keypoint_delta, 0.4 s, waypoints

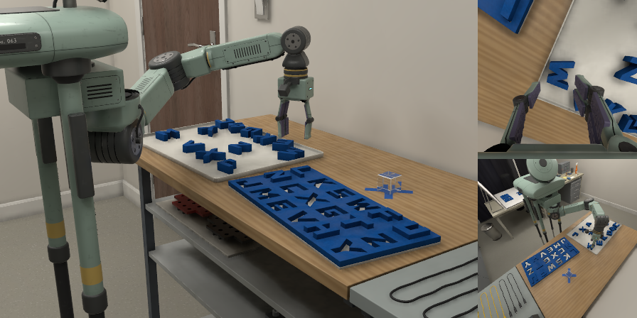R 145 437 1627, 0 100 0, -86 0 50, 60. Base. Camera 517, -1 30 95, 100 2 0

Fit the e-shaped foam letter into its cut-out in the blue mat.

R473512586503501509495500493
